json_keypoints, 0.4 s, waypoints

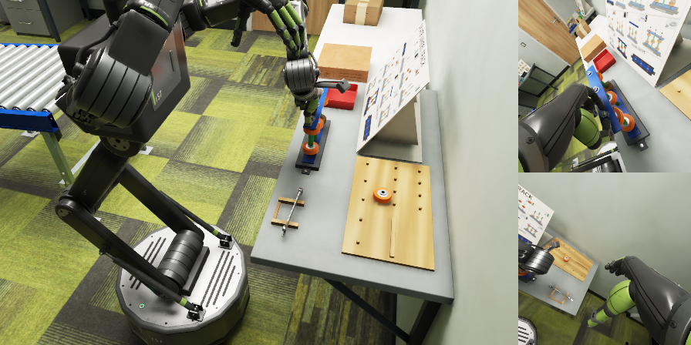R 405 -136 1282, 0 0 -100, 100 0 0, 96, tips 15 -12 123, 21 106 124, 4 106 125, -13 107 122, -28 104 102. L 456 132 943, 0 0 -100, -3 -100 0, 10, tips 17 -29 106, 18 -65 107, 6 -44 69, -10 -40 62, -22 -40 55. Base. Camera 595 -816 1599, -22 71 -67, 96 27 -3
{"right": {"points": [405.7, -136.4, 1401.8, 347.3, -136.1, 1282.0, 463.3, -136.3, 1281.6], "thumb": [15.0, -12.0, 123.1], "index": [21.1, 105.6, 124.2], "middle": [4.0, 106.2, 125.3], "ring": [-12.5, 106.7, 121.6], "little": [-28.1, 104.4, 102.2]}, "left": {"points": [456.3, 131.3, 1063.3, 455.3, 116.6, 943.3, 456.4, 146.9, 943.4], "thumb": [17.2, -29.1, 106.0], "index": [17.6, -64.5, 107.2], "middle": [6.3, -44.4, 69.5], "ring": [-9.7, -40.5, 62.0], "little": [-21.8, -40.0, 55.1]}, "base": [0.0, 0.0, 0.000]}

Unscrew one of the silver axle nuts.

{"right": {"points": [405.3, -136.7, 1401.8, 347.1, -136.6, 1282.0, 463.1, -136.7, 1281.7]}, "left": {"points": [458.4, 134.2, 1063.3, 445.9, 124.9, 943.3, 471.0, 143.1, 943.3], "thumb": [16.7, -29.5, 105.9], "index": [17.7, -65.1, 107.2], "middle": [6.3, -43.9, 74.6], "ring": [-9.7, -40.5, 65.0], "little": [-21.8, -39.7, 57.6]}, "base": [0.0, -0.3, 0.000]}
